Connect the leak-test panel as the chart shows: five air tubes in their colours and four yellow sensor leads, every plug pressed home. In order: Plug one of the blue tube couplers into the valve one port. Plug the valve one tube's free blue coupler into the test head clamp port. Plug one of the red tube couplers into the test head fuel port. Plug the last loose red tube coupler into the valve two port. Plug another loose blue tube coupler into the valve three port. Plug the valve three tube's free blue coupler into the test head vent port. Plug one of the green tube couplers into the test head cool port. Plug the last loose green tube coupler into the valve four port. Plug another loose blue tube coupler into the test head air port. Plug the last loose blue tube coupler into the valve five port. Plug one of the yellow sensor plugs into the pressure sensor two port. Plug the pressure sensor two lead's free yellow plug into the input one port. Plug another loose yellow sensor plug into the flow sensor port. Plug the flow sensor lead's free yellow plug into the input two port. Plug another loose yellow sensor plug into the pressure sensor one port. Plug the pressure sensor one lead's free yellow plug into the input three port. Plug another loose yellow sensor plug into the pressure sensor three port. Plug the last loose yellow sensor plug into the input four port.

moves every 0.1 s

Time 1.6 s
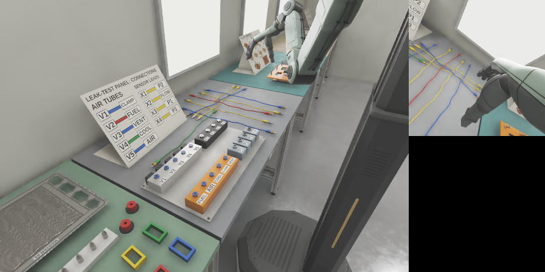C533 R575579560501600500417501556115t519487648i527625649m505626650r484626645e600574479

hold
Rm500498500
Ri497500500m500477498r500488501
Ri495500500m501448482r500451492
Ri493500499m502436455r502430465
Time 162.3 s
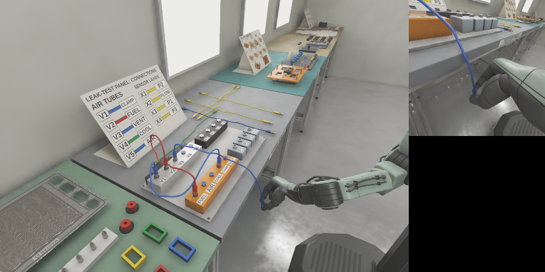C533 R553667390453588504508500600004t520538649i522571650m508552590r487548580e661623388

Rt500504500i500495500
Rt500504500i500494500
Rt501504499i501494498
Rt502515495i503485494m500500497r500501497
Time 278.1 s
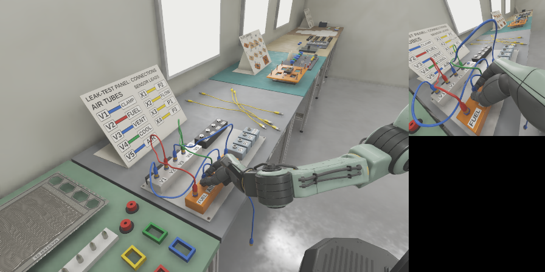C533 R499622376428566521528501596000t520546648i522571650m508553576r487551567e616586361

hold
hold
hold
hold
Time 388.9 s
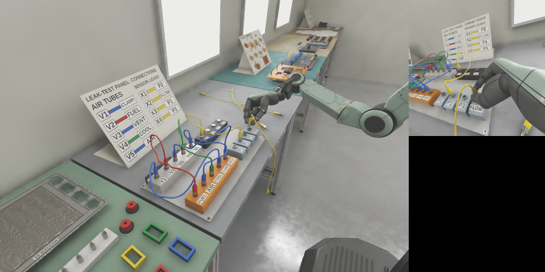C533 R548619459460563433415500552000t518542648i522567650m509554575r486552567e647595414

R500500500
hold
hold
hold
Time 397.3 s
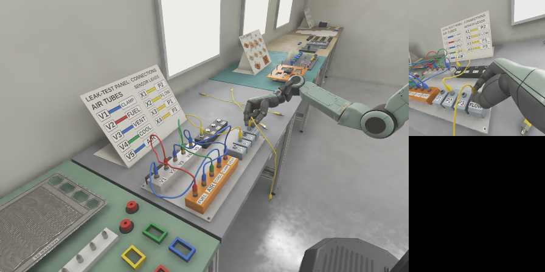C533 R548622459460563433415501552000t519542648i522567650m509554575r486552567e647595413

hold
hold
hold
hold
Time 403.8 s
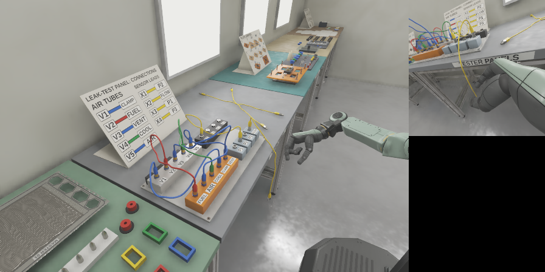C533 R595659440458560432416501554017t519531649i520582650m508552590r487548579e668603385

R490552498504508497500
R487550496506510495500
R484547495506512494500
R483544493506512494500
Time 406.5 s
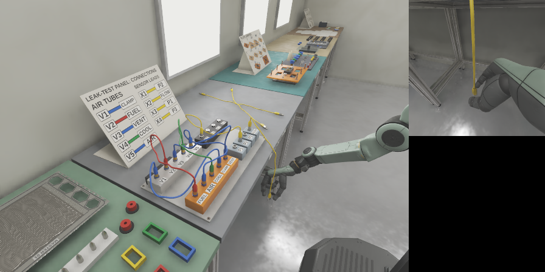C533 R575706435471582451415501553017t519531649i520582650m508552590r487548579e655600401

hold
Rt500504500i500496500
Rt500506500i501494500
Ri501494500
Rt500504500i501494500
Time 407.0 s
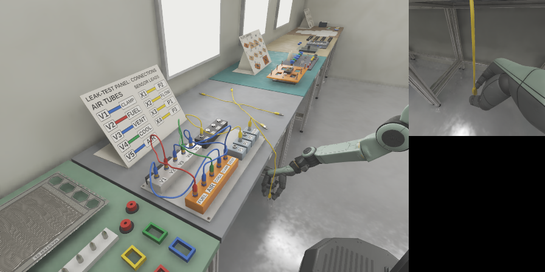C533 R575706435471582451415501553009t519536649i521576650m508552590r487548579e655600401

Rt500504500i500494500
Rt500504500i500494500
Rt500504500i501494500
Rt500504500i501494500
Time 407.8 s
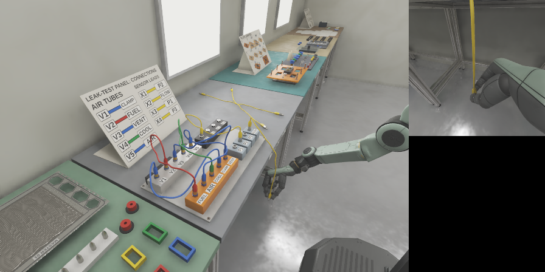C533 R575706435471582451415501553000t519541648i522567650m508552587r487548577e655600401

Ri505474489m500500496r500500496
Rm500500496r500500497
Rm500500496r500500497
Ri505474488m500500496r500501497
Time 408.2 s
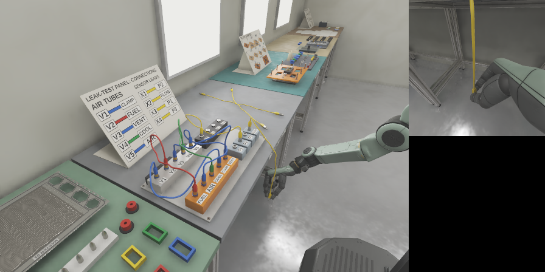C533 R575706435471582451415501553000t519542648i522567650m508552583r487549573e655600401

hold
Rm500500496r500501497
hold
Rm500501497r500501497
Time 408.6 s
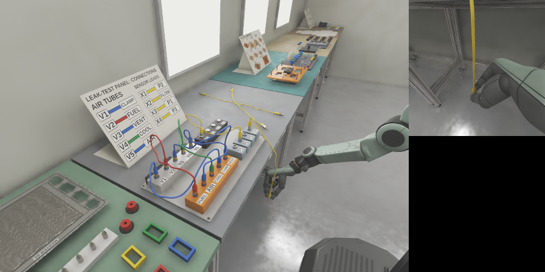C533 R575706435471582451415501553000t519542648i522567650m508552578r487550570e655600401

hold
hold
R506486496498498501500m500501499r500501499
R513471493495495503500
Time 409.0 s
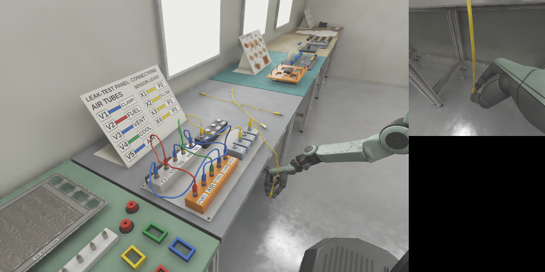C533 R577701433471581449414502551000t519542648i522567650m508553576r487551567e657601399

R518463490494494504500
R519458490493494504500
R520456489491493504500
R520455489490493504500
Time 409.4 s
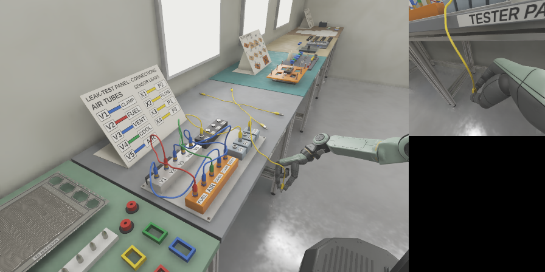C533 R585682428472573438409501542000t519542648i522567650m508554576r487551567e665603388

R521455489490493504500
R521454489491493503500
R519453490491492503500
R515453491490492503500
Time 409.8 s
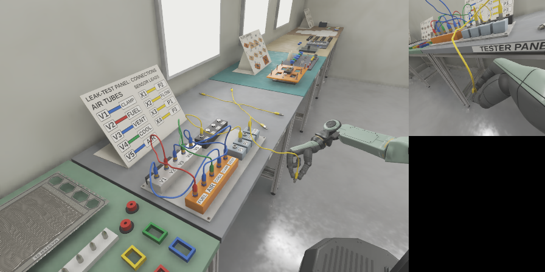C533 R594661423475564427406500533000t519542648i522567650m508554576r487551567e669603382

R506451495492494502500
R497450499494496502500
R489450503496497501500
R482451507497498501500
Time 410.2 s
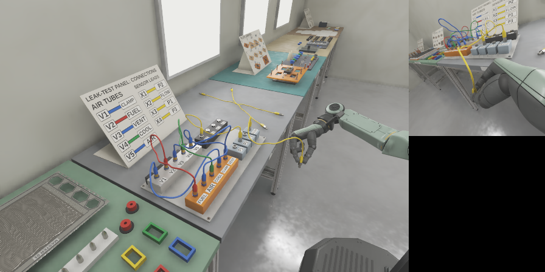C533 R592639423477559422404501529000t519542648i522567650m508554576r487551567e669603382

R478453510
R476454510
R476453510t506527490i505475489
R476453510
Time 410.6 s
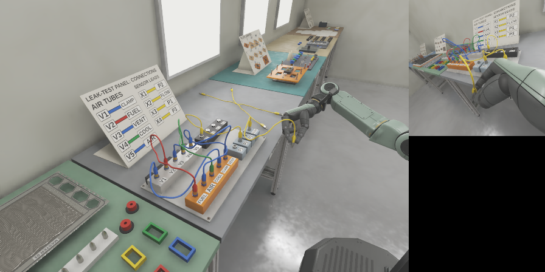C533 R583621427478558422404501528000t519542648i522567650m508554576r487551567e665603390

R477453509
R478453509
R478453510
R477453510
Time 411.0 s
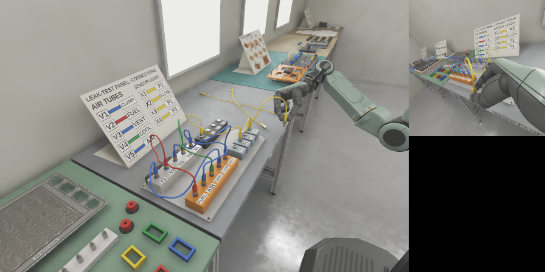C533 R573600431478558422404501528000t520542648i522567650m508554576r487551567e657600401

R476454509
R475456510
R470461511
R463467512
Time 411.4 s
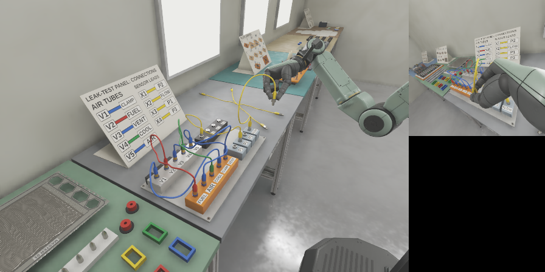C533 R559578437478558421404501527000t520542648i522567650m508554576r487551567e646594414

R457476513
R452487513
R450497513500501500500
R449505513501502500500
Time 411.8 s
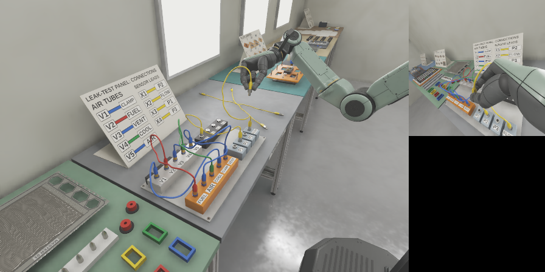C533 R537574443478557421404501527000t520542648i522567650m508554576r487551567e632585424

R452512515503503500500
R457519519505505499500
R465528522508507498500t502528490i505473488
R474535524510509497500
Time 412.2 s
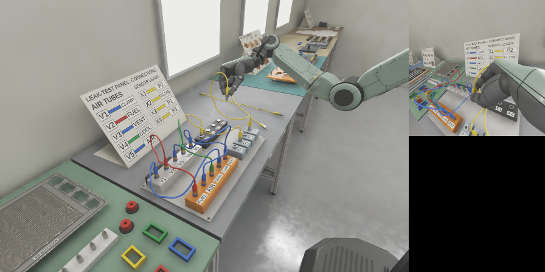C533 R521581451476562426405502532000t520542648i522567650m508554576r487551567e622577429

R480539525511510495500
R483540526511511495500
R484539525511510495500
R486536522510509494500t505527489i505471487
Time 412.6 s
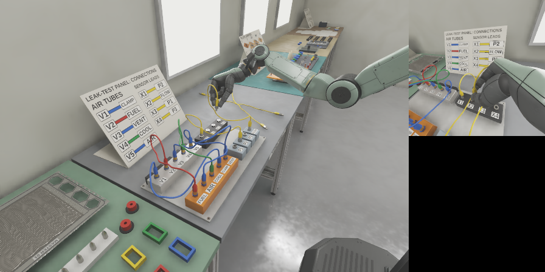C533 R513598463472574439411504545000t517543648i523568650m508554576r487551567e618575429

R489527517508507496500
R494518511506505498500
R499510506
hold
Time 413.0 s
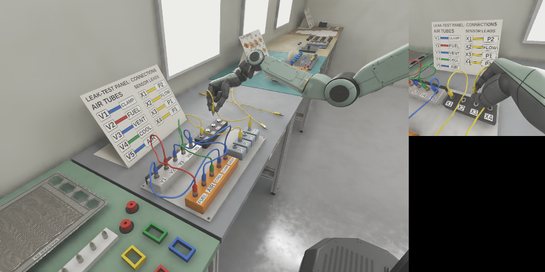C533 R509607468472580447414504551000t517543648i522568650m508554576r487551567e616573429

R501501500501501499500
R500501500
hold
hold
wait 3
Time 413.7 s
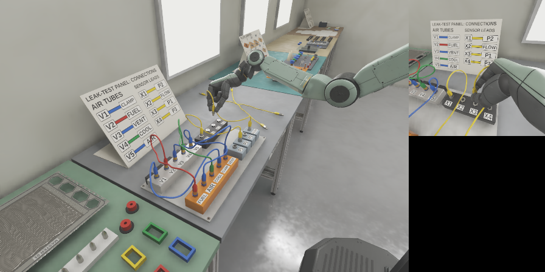C533 R509607469472580447415505552000t517543648i522568650m508554576r487551567e617573429

R493503487499500500500
R486507476499500499500
R485511474499500498500
R488514479499500498500
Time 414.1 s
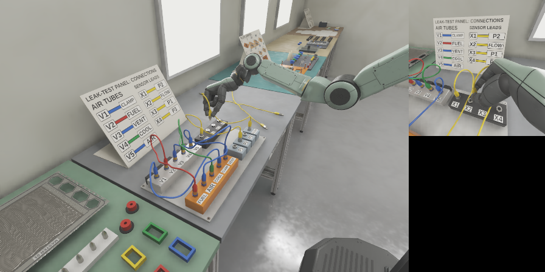C533 R505609462473580446415506552000t517543648i522568650m508554576r487551567e614574425

R493517488
R498518496
R500511499
hold
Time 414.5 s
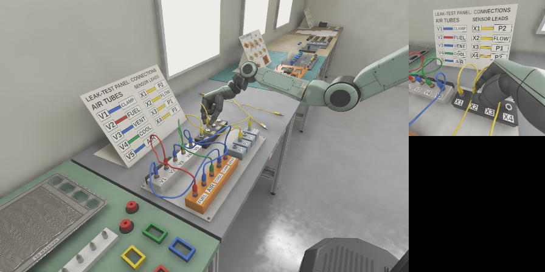C533 R503617457474580446415508552000t517543648i522568650m508554576r487551567e614575423

hold
hold
hold
hold
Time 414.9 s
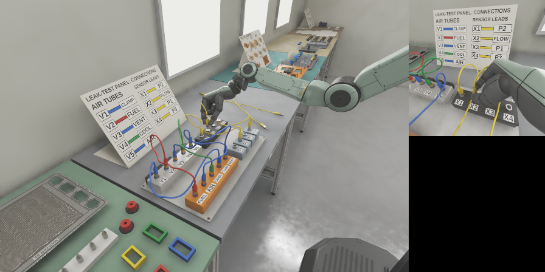C533 R503617457474580446415508552000t517543648i522568650m508554576r487551567e614575423

R501501500
R501503500
R500505500
R500505500
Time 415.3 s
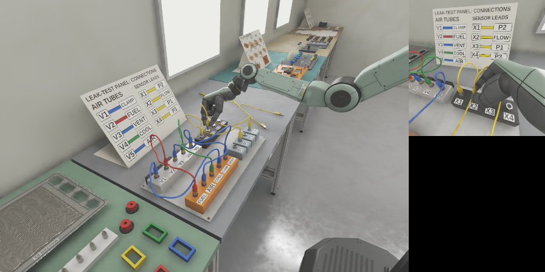C533 R503618457474580446415508552000t517543648i522568650m508554576r487551567e614575423

R500505500
R500506500
R501506500
R501507500
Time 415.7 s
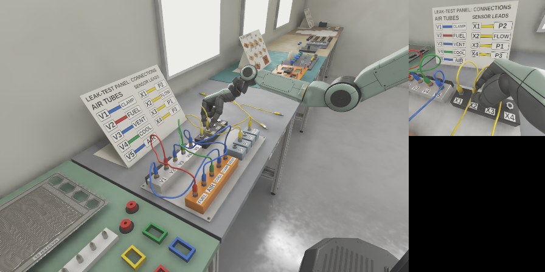C533 R503620457474580446415507552000t518543648i522568650m508554576r487551567e614575423

R500507500
R500500500500500500500
hold
hold
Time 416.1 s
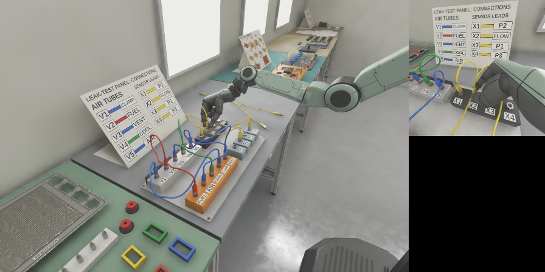C533 R503620457474580446415507552000t518542648i522567650m508554576r487551567e614575423

hold
hold
hold
R501503500
R501507500
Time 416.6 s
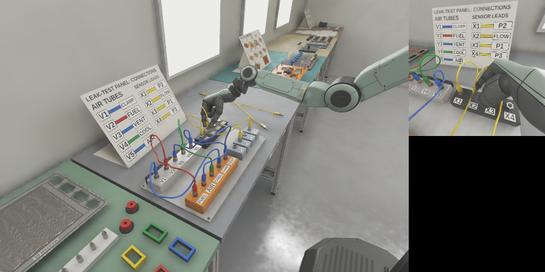C533 R503620457473580446415507552000t518542648i522567650m508554576r487551567e614575423

R501510499
R500512499
hold
hold
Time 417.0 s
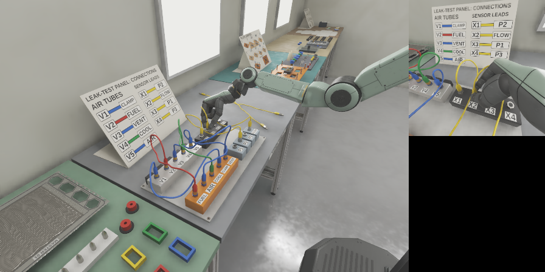C533 R503622458473580446415507552000t518542648i522567650m508554576r487551567e614575424

R501507499
hold
hold
R501508499
R501509499
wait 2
R500506499
R500503499
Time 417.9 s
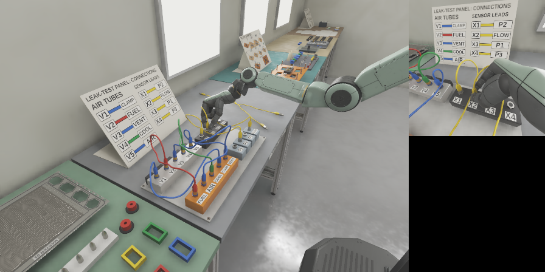C533 R503622458473580446415506552000t519542648i522567650m508554576r487551567e614575423

R500501500
R501498500
hold
hold
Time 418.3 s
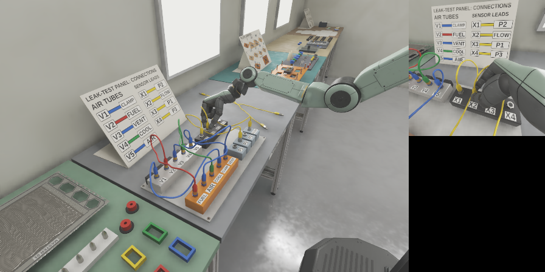C533 R503621457474580446415507552000t518542648i522567650m508554576r487551567e614575423

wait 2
Rt505525491i505475489m500500501r500500501
Rt503512496i502489495m500498504r500498505
Rt502498500i500505499m500500507r500497509
Rt502493501i499510500m500499508r500500509
Rt502492500i499510500r500499507
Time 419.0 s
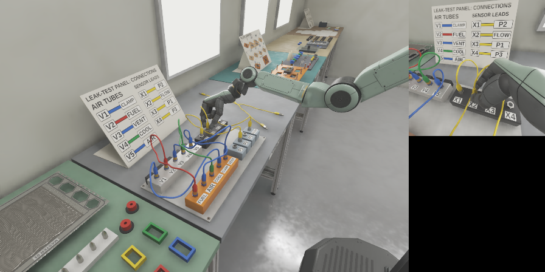C533 R503621457474580446415507552004t519540648i522572650m508553583r487549575e614575423

R500499500t501493500m500500503r500499504
Rt500497500i499502500m500500503
Rt500500501r500500501
Rt500501500m500500503
hold
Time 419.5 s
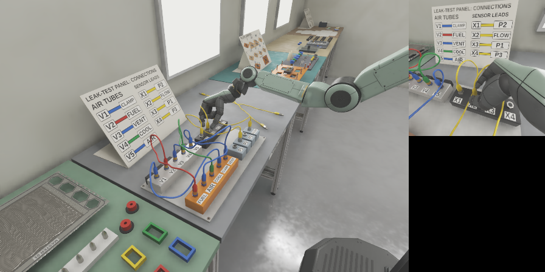C533 R503621457474580446415507552013t519534649i520578650m508552587r487548579e614575423

Rm500500502
hold
R501496503
R503487508
R506477513500501500500
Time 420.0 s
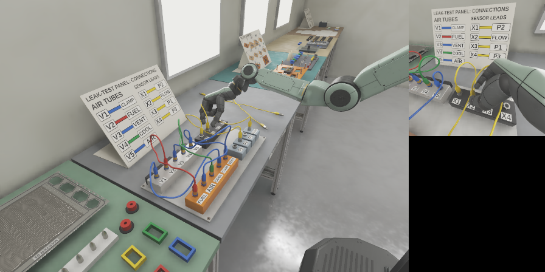C533 R503619459474580446415507552012t520535649i520578650m508552590r487548580e614575424

R508470517500502499500
R510464520502506499500t500496500i500503500
R512458521504511499500
R513455521505514498500t500497500
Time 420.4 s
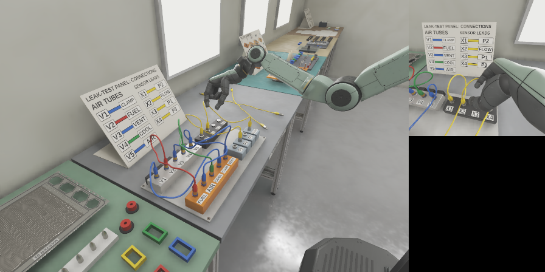C533 R509600469468582453422506563016t519531649i521580650m508552590r487548580e616575426

R512453522506516497500
R511453522506517496500
R511453522505517496500
R512456521505516496500
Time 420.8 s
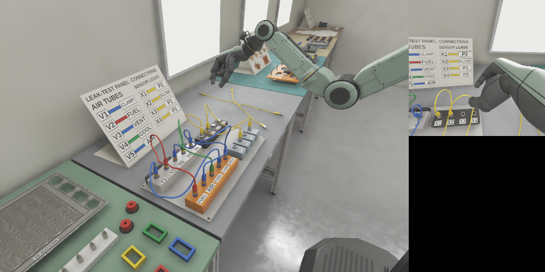C533 R513582478463587467439504579017t519531649i521581650m508552590r487548580e615574426

R514460517505517496500
R519472509504518497500
R526489499502518498500
R532508488501518499500
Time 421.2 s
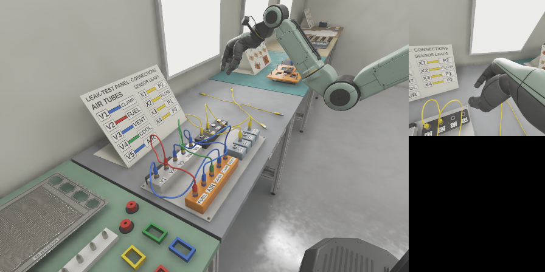C533 R524570482458590485467501594017t519531649i521581650m508552590r487548580e614574424

R536521480500519500500
R539528475500519501500
R541530473500518501500
R541531473499518501500
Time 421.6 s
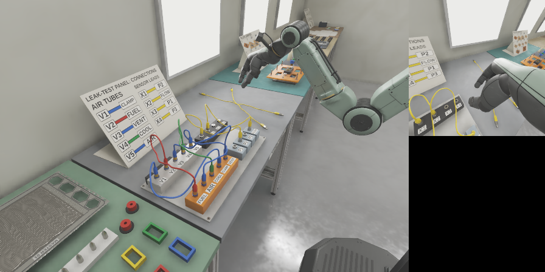C533 R539580473454589496491500600017t519531649i521581650m508552590r487548580e626589409

R540531474499518502500
R538531475500519501500
R535531478500519501500
R529530483500518500500
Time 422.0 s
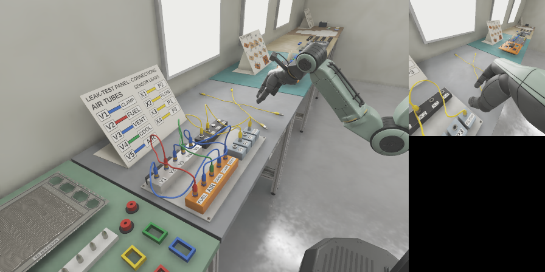C533 R557595462451587512524500597017t519531649i521581650m508552590r487548580e642598395

R522529491500519499500
R516528499499519499500
R510526505499519499500
R507525508500519498500
